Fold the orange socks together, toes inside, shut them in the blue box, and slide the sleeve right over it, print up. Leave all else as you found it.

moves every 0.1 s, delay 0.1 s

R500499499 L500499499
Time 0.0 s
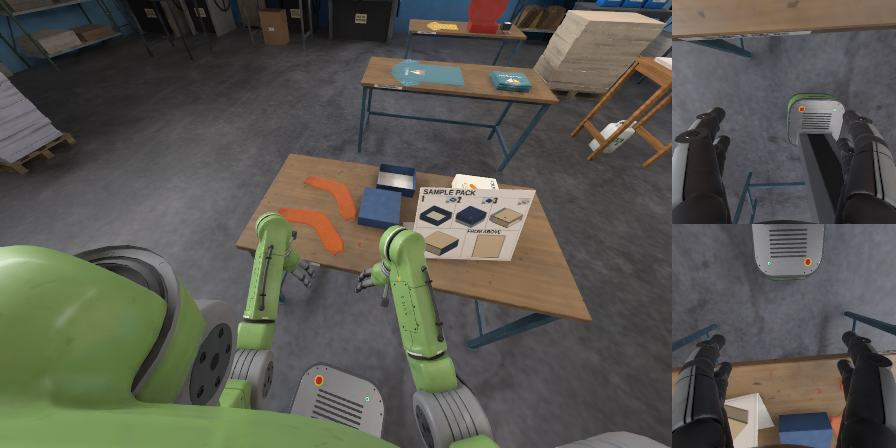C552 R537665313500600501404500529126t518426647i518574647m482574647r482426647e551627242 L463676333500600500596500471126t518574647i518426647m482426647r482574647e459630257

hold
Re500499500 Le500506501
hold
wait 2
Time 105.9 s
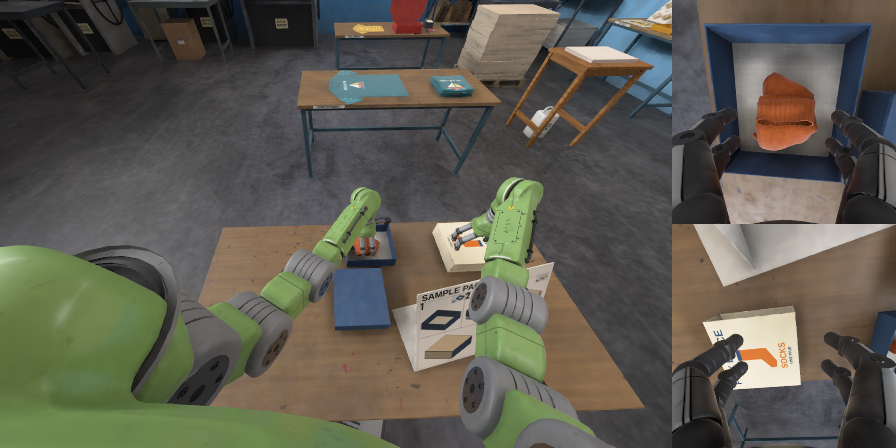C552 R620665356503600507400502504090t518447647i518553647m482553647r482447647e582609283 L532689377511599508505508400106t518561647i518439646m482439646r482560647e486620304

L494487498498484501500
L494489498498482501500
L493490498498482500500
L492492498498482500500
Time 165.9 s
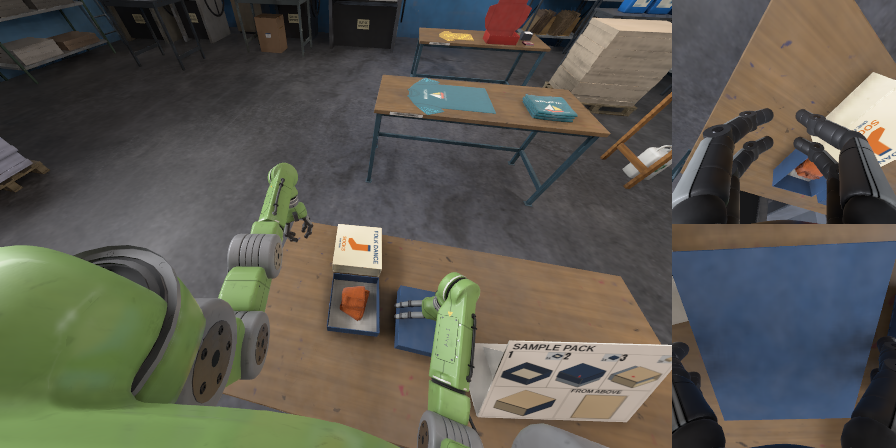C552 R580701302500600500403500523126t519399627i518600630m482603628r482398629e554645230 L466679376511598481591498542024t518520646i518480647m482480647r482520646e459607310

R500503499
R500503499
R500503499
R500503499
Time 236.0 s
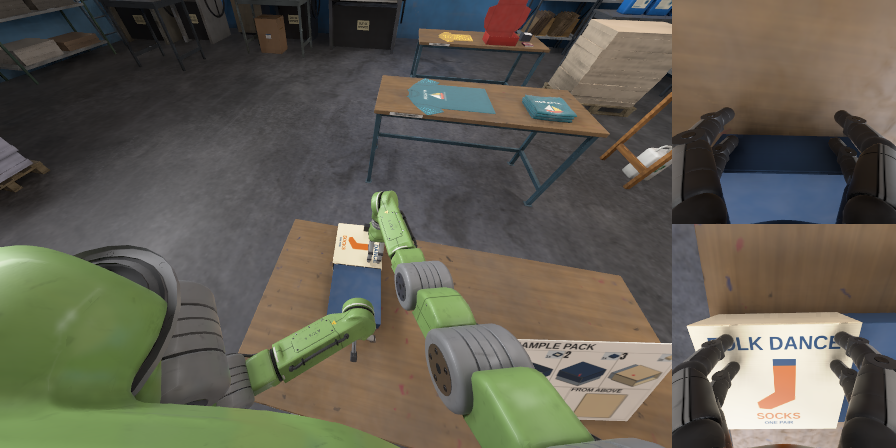C552 R541694373499600500488500401113t518436647i518564646m482564646r482436647e547613298 L516707295501599510401500512112t518564647i518436647m482436646r482564647e449631253

Ri500499501 L501499504r500500499
Rm500498501
L502500504
Rt500501500 L502500505m500500501r500499500
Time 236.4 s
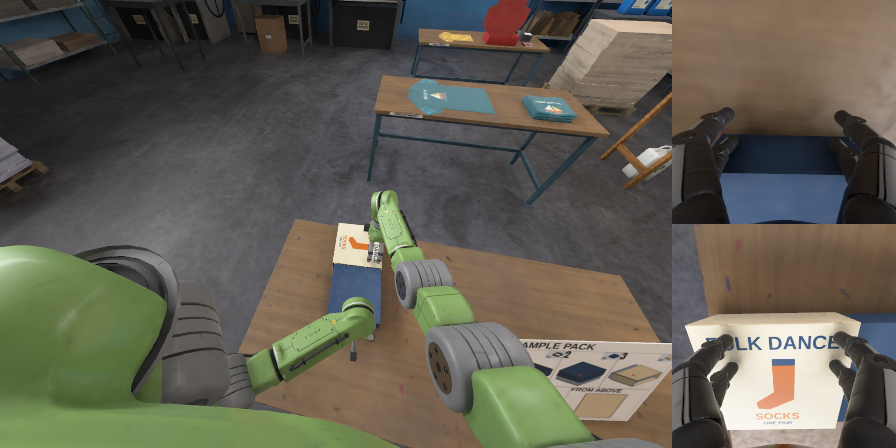C552 R541694372499600500488499401112t518435647i518563647m482563647r482435646e547612298 L516707295501600510401500513112t518564647i518436647m482436646r482564646e450631253

Rm500499501
L501500500m500499501
Ri500501500r500501500
Rm500500501 Lm500499500r500498501
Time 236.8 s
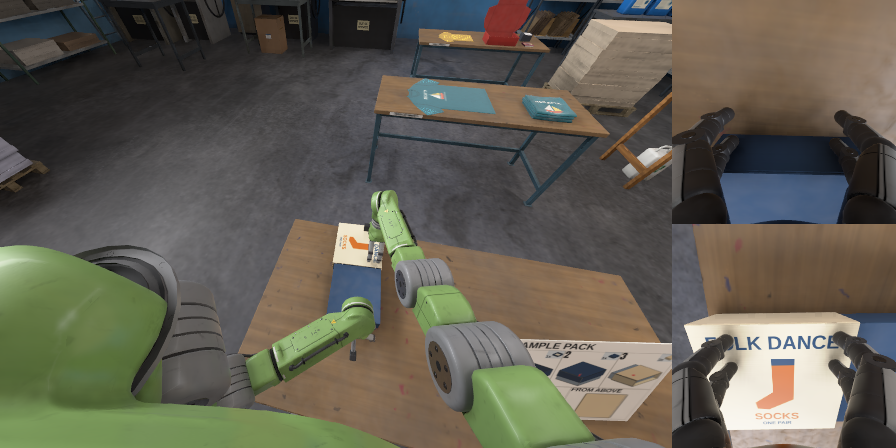C552 R541694372499600499488499401111t518436646i518563647m482563647r482434646e547612298 L516707295502599510401500513112t518564647i518436647m482437647r482565646e449631253

hold
Rr500501500
Rm500501500r500501501 Lr500498501
Ri500501500r500502501 L501498500m500499499
R500508495 L501495497
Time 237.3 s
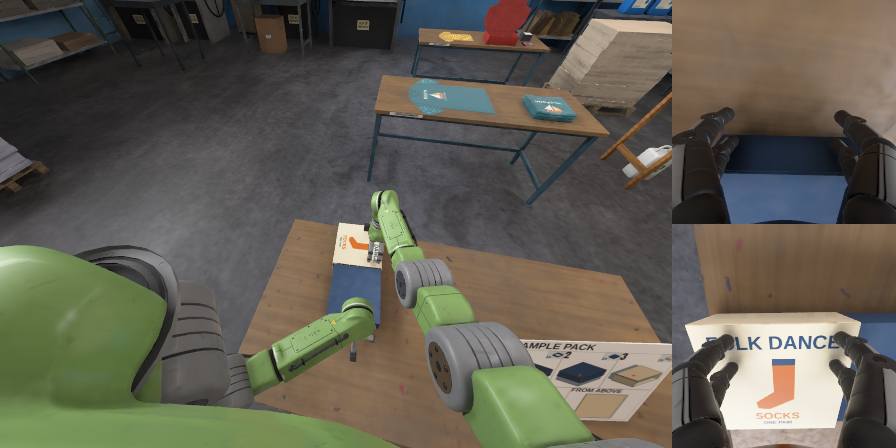C552 R541694372499600499488499401111t518436646i518564647m482563647r482435646e547612298 L516707295501599510401500513112t518564647i518436647m482436647r482564646e449631252

R500505495 L500490493499500500500
R500500494 L498483491498498501500
R501495493r500502501 L497476492497496501500r500501500
R501492494r500503501 L495468497497493500500m500501500
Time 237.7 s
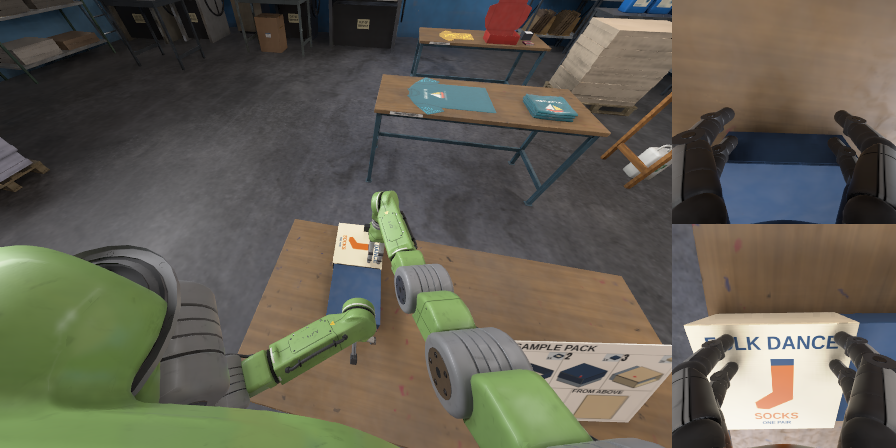C552 R540693370499600499488499401112t518436646i518564647m482564647r482435647e547614295 L516701291501600508401500511112t518564647i518436647m482435646r482563647e448630251

R501491495r500501500 L492467502497490500500
R502495494i500499500 L491478505497487500500
R504498494r500499499 L490490508498485500500e502499497
R506500493 L489496511499484501500
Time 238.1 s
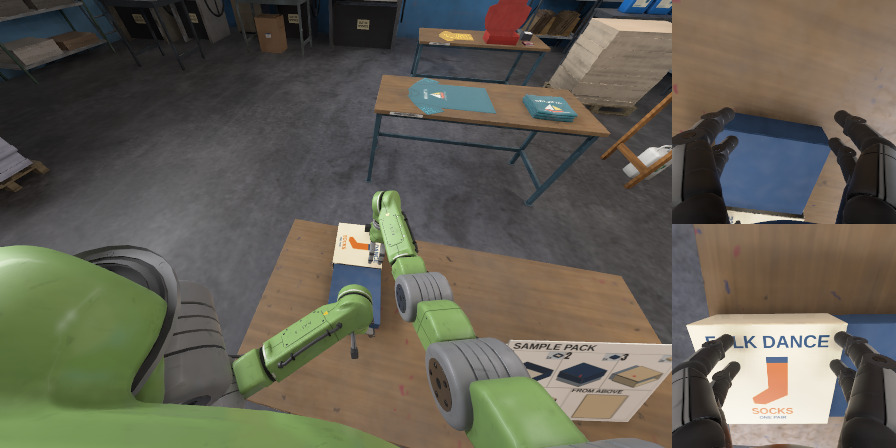C552 R541691369499600500488500401112t518436646i518564647m482564647r482437647e548617292 L512690293501600504400501495112t518564647i518436647m482436646r482564647e447625250

R509499492 L489498514499484501500e504503498
R510500490500501500500 L488498517499484500500
R510499490 L487498519500483500500
R511500489 L487498520500483501500
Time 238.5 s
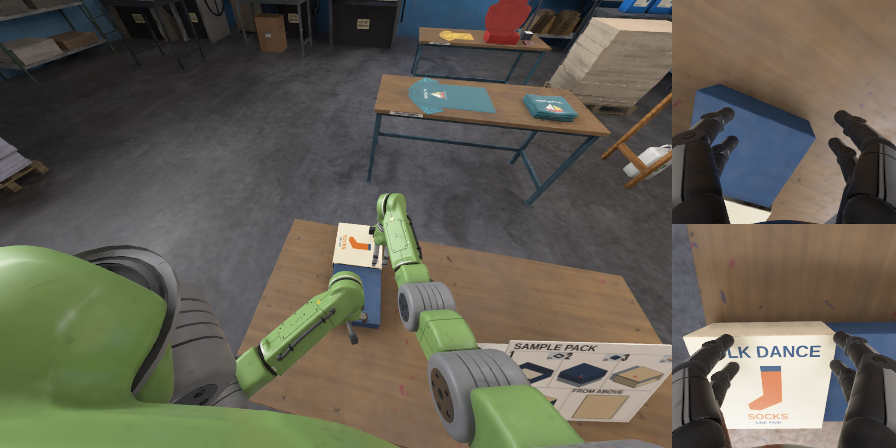C552 R545691365499600500487500401111t518436646i518564647m482564647r482436646e549621288 L507688300500600502404501471112t518564647i518436647m482436646r482564647e448626248

R512500489 L487499521500483500500
R511500489 L487499523500483500500
R510500488 L488499523500484500500
R509500488 L489499522500484500500
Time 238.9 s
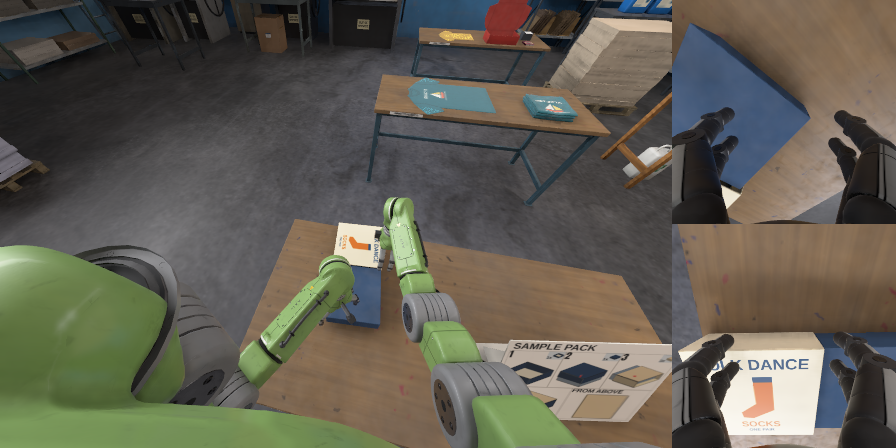C552 R549691361499600501487500401111t518436646i518564647m482564647r482436646e551625284 L501688310500600501415500447112t518564647i518436647m482436646r482564647e452625249

R508500488 L489500521500483500500
R506500489500501500500 L490499523500483501500
R505501488 L491499523500484501500
R504501488 L491499524501484500500
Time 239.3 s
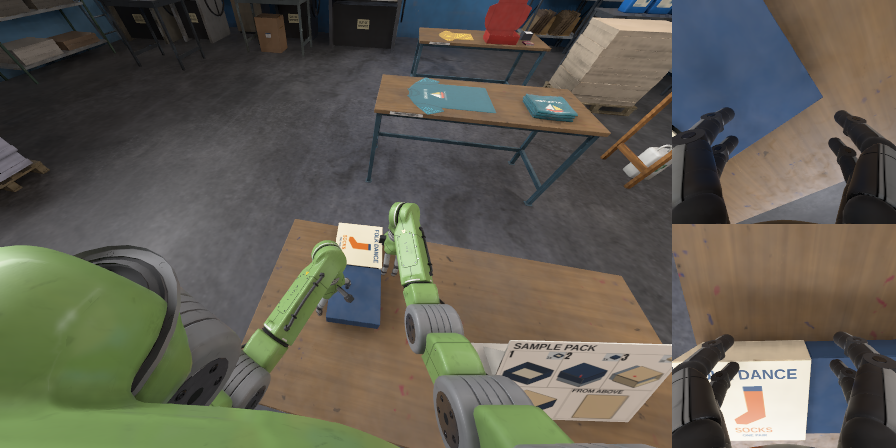C552 R553691357499600501486501401111t518436646i518564647m482564647r482436646e553628279 L497688320499600500431499428112t518564647i518436647m482436646r482564647e456625253

R503503486 L491500526501483500500
R502504485 L492500527501483500500
R502505486 L493500527501484501500
R501505488 L494501526501484501500
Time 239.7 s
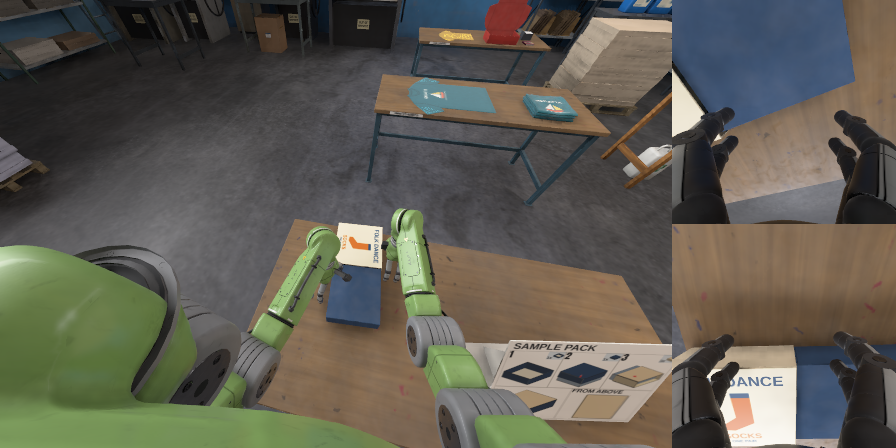C552 R554692351499600501486501401111t518436646i518564647m482564647r482436646e553631273 L493688331500600500451500413112t518564647i518436647m482436646r482564647e460625261

R500506489500501500500 L494502526500483500500
R499507491 L495502525500483500500
R499508494 L497502523501484500500
R499509495 L499503521501486500500
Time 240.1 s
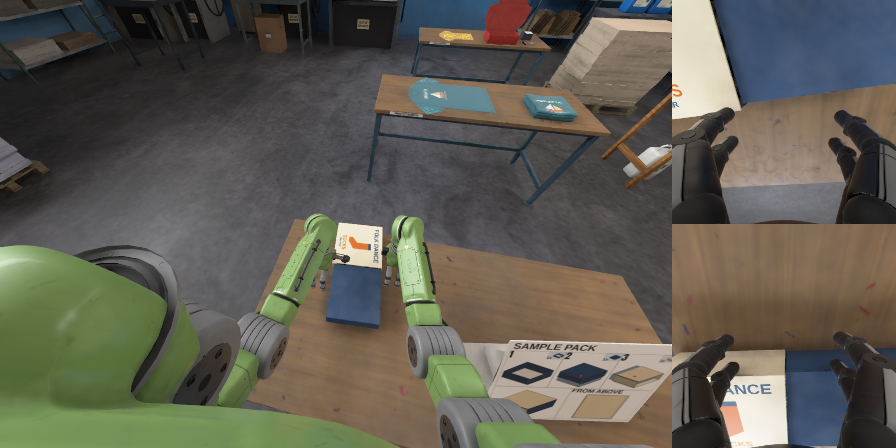C552 R554695347499600501485501401111t518436646i518564647m482564647r482436646e553634269 L491689343499600499475499403112t518564647i518436647m482436646r482564647e464625270

R499510496 L500507519501488500500
R499511497 L501516516501492500500
R499510498 L501522513501496500500
R499508498 L501520509501498500500
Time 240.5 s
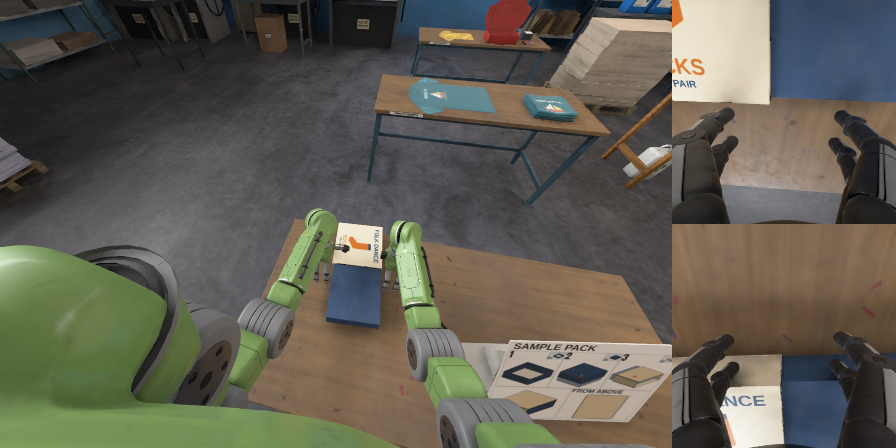C552 R553700346499600501486501401111t518436646i518564647m482564647r482436646e553635268 L491695351499600499490499401112t518564647i518436647m482436646r482564647e466625278

R499505499 L501514505
L501507501
hold
R500499498
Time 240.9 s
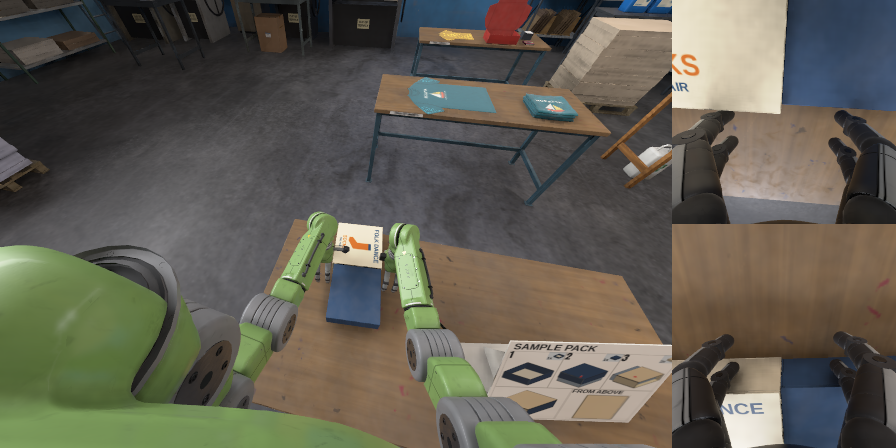C552 R553702346499600501486501401111t518436646i518564647m482564647r482436646e553635267 L491700353499600499491499400112t518564647i518436647m482436646r482564647e467626281

hold
hold
R500499500 L501500499
R499498500 L502500498
R499497500 L502500498
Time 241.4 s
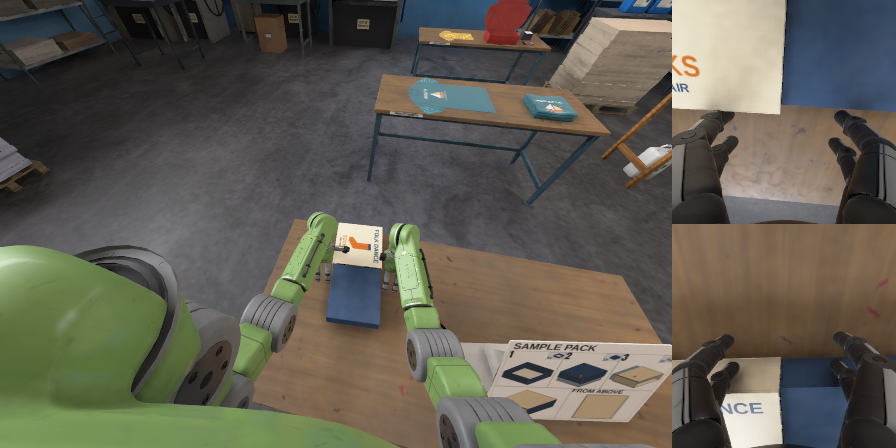C552 R553702346499600501485501401111t518436646i518564647m482564647r482436646e553635268 L491700353499600500491500400112t518564647i518436647m482436646r482564647e467627281

R500497500500501500500 L502499497
R500498501 L502499497
R500498500 L502500498
L501500498500501500500
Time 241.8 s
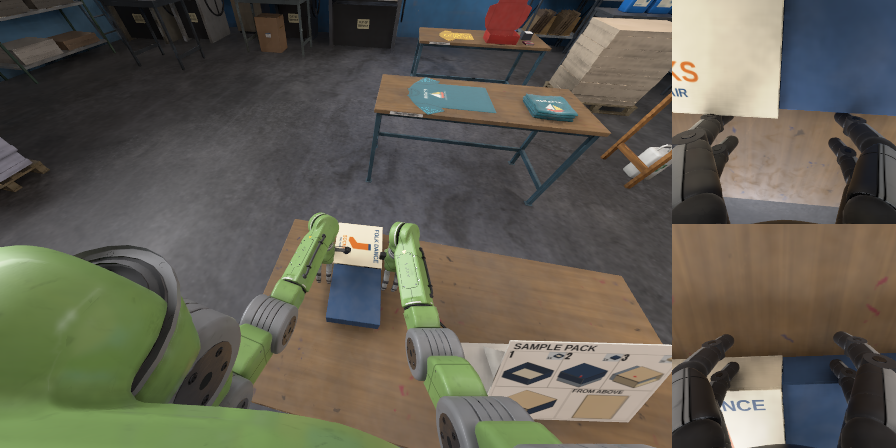C552 R553701347499600501485500401111t518436646i518564647m482564647r482436646e553635268 L492700353499600500491500400112t518564647i518436647m482436646r482564647e467627281

R500499500
hold
R500499499
L501500499i500500499
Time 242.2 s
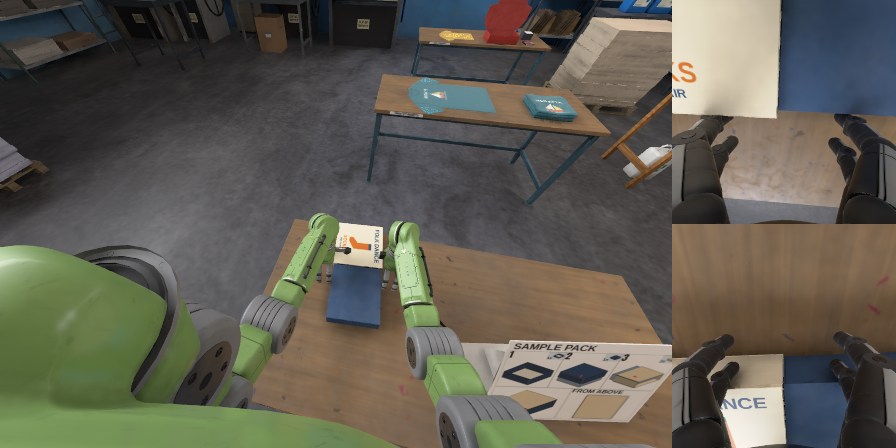C552 R553701347499600501485500401111t518436646i518564647m482564647r482436646e553635268 L493700353499600500490500400112t518564647i518436647m482436646r482564647e467627280

R498500499 L502500499
R496500499 L504499499
R495499500 L505499499
R495499500 L505499499
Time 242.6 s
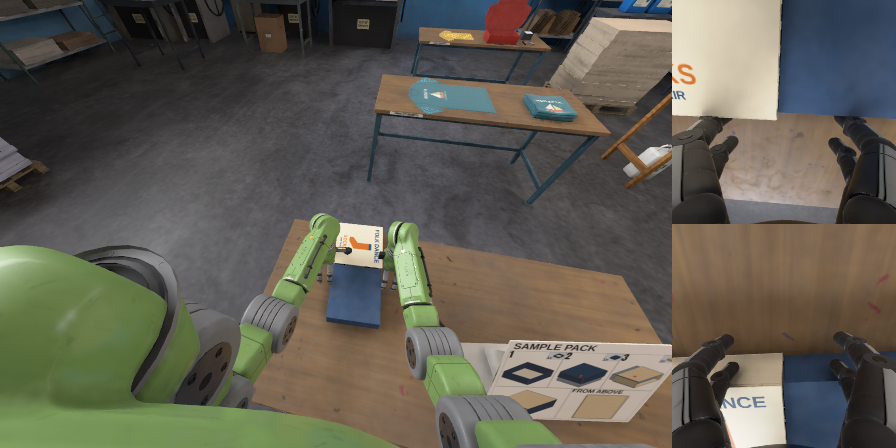C552 R552701347500600501484501401111t518436646i518564647m482564647r482436646e553635268 L493701353499600500491499400112t518564647i518436646m482436646r482564647e467627281

L505499499
R495499499m500500499
Rr500500501 Lt502500500i500500501
Rm500499499
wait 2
Rr500501500
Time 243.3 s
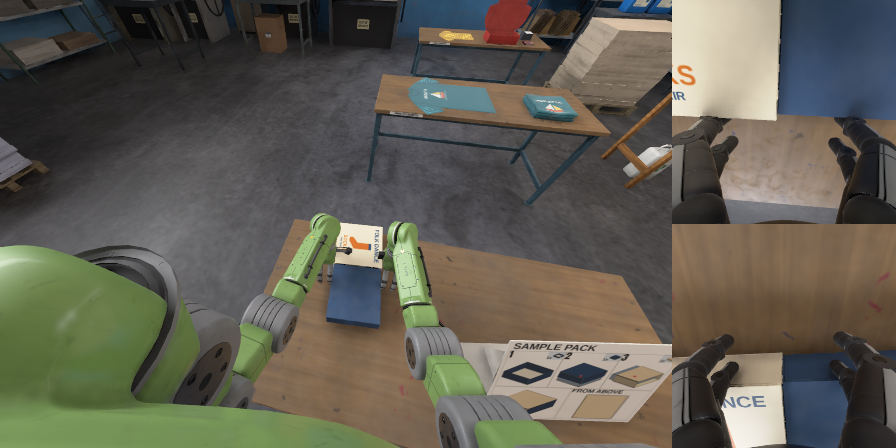C552 R552701347500600501484501401111t518436646i518564647m482564646r482436647e552635268 L493701353499600500490500400112t518564646i518436647m482436646r482564647e467627281

Rm500501500
Lt502499500
Rr500501500
Rm500500501
Rr500501500 Lt502500500
B499500500
B498500500
L505499498t502500500i500501500 B497499500
Rr500502500 B496499500
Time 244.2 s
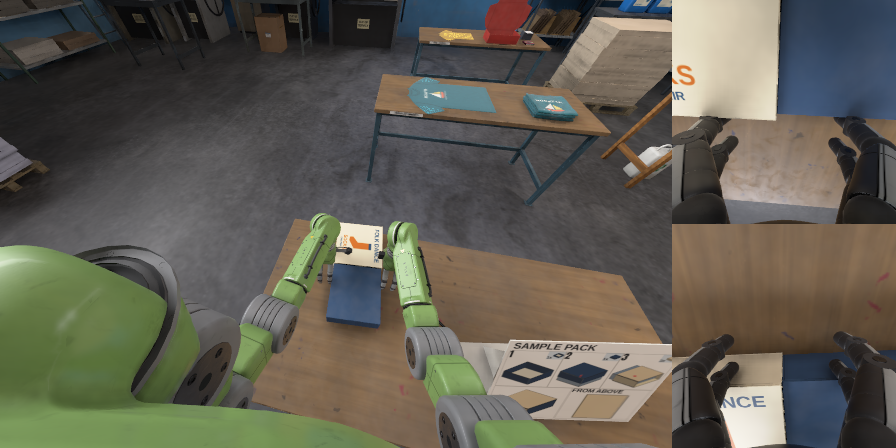C552 R552701347500600501484501401111t518436646i518564647m482563647r482436646e552635268 L493701352499600500490500400113t518564647i518435647m482436646r482564647e467627281

Rm500501499 B495499500
B495499500
Lt503501500i500502500 B494499500
Rm500502499r500502501 Li500502501 B493499500
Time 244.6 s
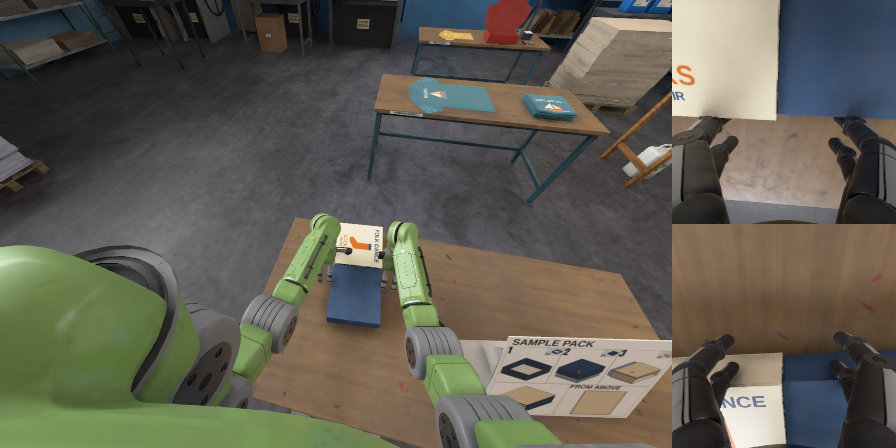C552 R552701347500600501484501401111t518436646i518564647m482563647r482436646e553635269 L493701352499600500490499400112t518563647i518435646m482436646r482564647e467627281

B493499500
Li500502501 B492499500
Rm500502500 B491499500
Lt502500500 B491499500
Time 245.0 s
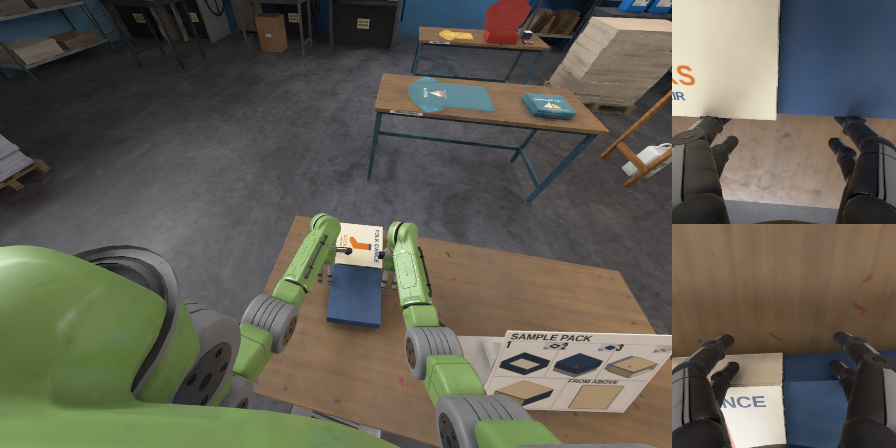C552 R552701347500600501484501401111t518436646i518564647m482564646r482436647e553635269 L493701352499600500490500400113t519564647i518436647m482436646r482564647e467627281

Lt501500500 B491498500
B490498500
L505499499 B488498500
B488498500
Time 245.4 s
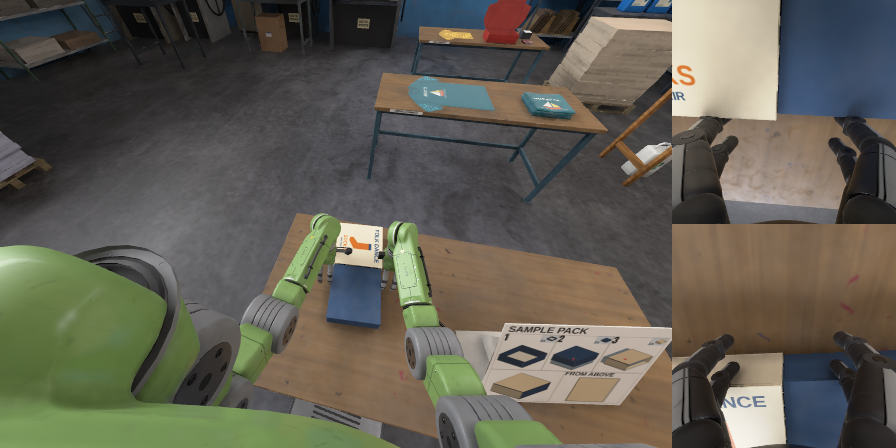C552 R552701347500600501484501401111t518436646i518564647m482564647r482436647e553635269 L493701352499600500490500400112t519564647i518436647m482436646r482564647e467627281

B488498500
B487498500
B486498500
B486498500
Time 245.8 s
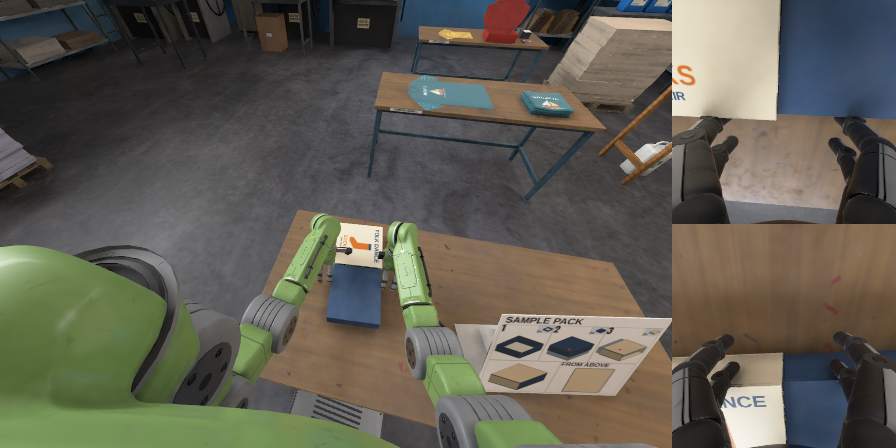C552 R552701347500600501484501401111t518436646i518564647m482564647r482436647e553635269 L493701352499600500490500400112t519564647i518436647m482436646r482564647e467627281

Rr500501500 Li500503501 B486498500
Lt501501500 B485498500
B485497500
Rm500501499 Li500503500 B484497500
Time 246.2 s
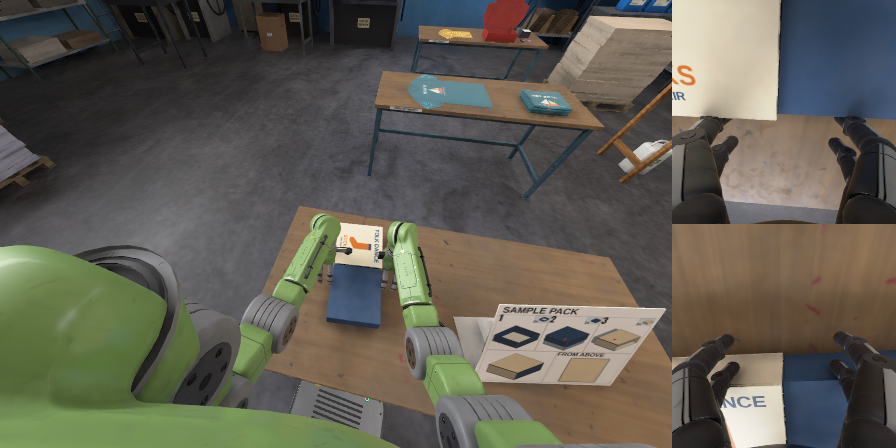C552 R552701347500600501484501401111t518436646i518564647m482564647r482436646e553635269 L493701352499600500490500400112t518564647i518436647m482436646r482564647e467627281

B484497500
Lt502500500i500502500 B484498500
B484498500
Rr500501501 B483497500
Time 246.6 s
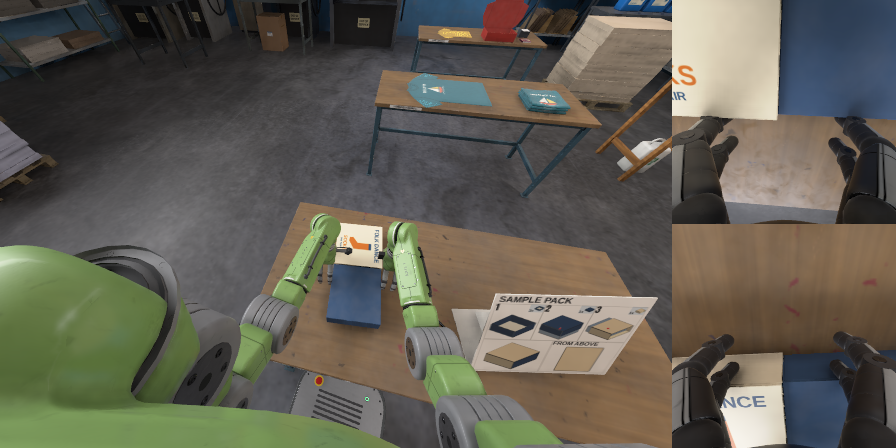C552 R552701347500600501484501401111t518436646i518564647m482564646r482436646e552635269 L493701352499600500490500400112t518565647i518437647m482436646r482564647e467627282

B483497500
Li500501500 B483497500
Lt502499499 B483497500
Rm500501500 B483497500
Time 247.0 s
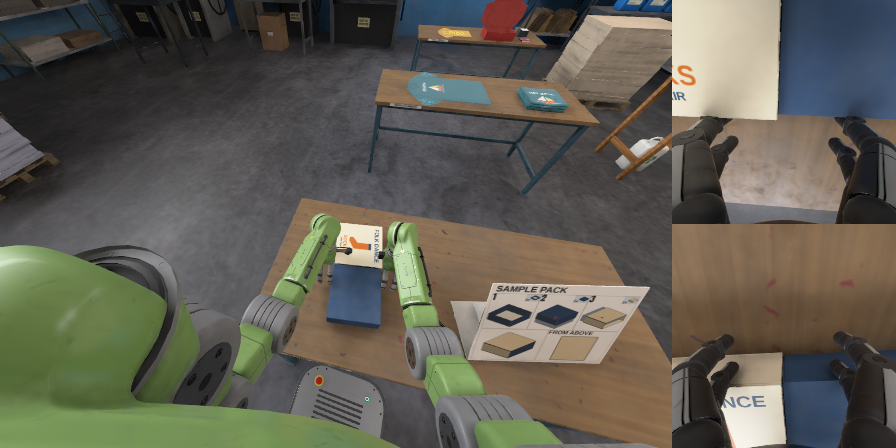C552 R552701347500600501484501401111t518436646i518564647m482564646r482435647e553635269 L493701352499600500490499400112t518564647i518437646m482436646r482564647e467627282

B482498500
Rr500502500 Lt502500500i500501501 B482498500
B483497500
B483497500
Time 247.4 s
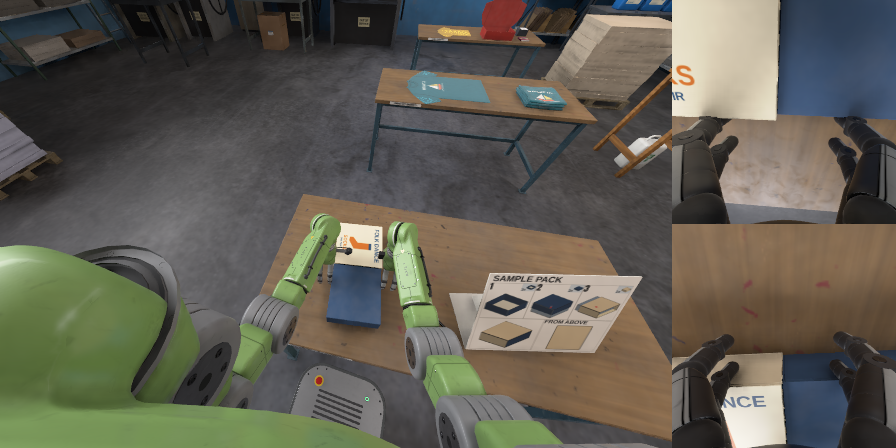C552 R552701347500600501484501401111t518436646i518564647m482564646r482436647e553635269 L493701352499600500490500400112t518564646i518436646m482436646r482564647e467627281

Rm500502500 Li500502501 B483497500
B483497500
Lt502501501 B483497500
Rm500501500 B483498500
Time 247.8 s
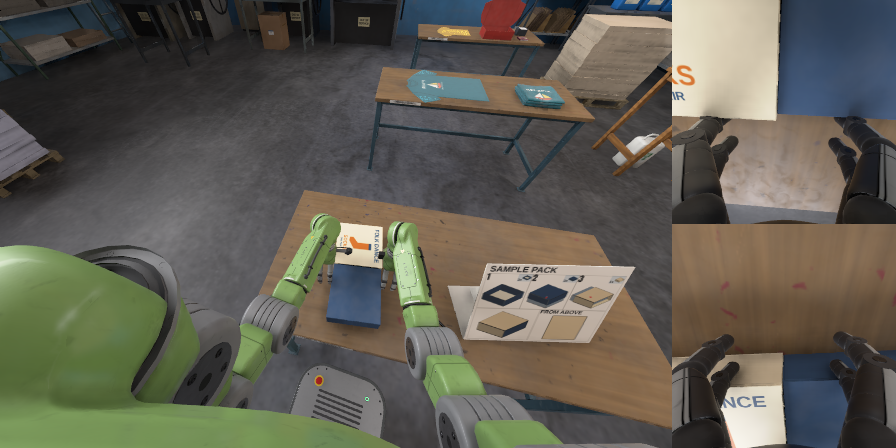C552 R552701347500600501484501401111t518436646i518564647m482564647r482436647e553635268 L493701352499600500490500400112t518564646i518435647m482436646r482564647e467627281

B483498500
Li500502500 B483497500
B484497500
B485498500
